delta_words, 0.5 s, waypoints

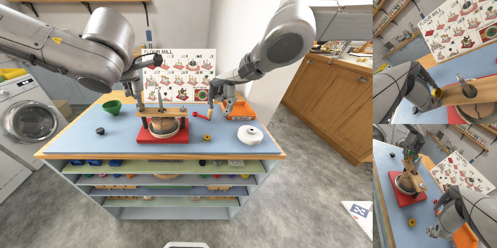R 107 227 357, 0 100 0, -56 0 83, 27, tips 14 20 134, 16 81 136, 7 47 80, -11 43 71. L -170 231 396, 0 100 0, 37 0 -93, 13, tips 15 -30 134, 17 -70 136, 7 -49 67, -12 -46 60. Camera 381, 0 63 77, 100 0 0

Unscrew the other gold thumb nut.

R right 0 open 1t500500500i500500500m500500500r500500499 L up 1 tipaway 0 close 13t501490498i501512497m500501501r500500500
